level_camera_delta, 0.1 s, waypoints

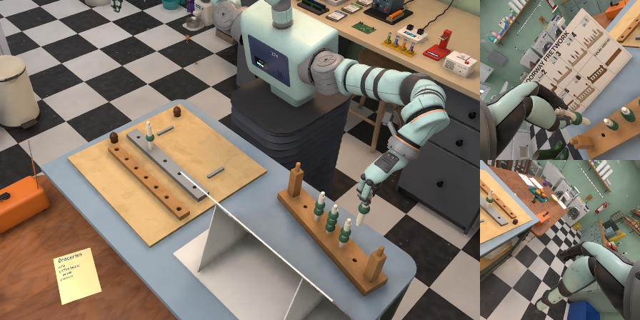R -333 700 1464, 0 100 0, -75 0 -66, 81, tips 13 -10 103, 18 89 104, 3 90 105. L 301 741 684, 0 100 0, 78 0 63, 11, tips 13 -26 105, 18 -50 106, 3 -50 105. Base. Camera 993, 2 69 73, 100 -4 0

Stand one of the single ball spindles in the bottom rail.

R499500501 L516565491500500500498t500498499i500501500m501501500 B500500500
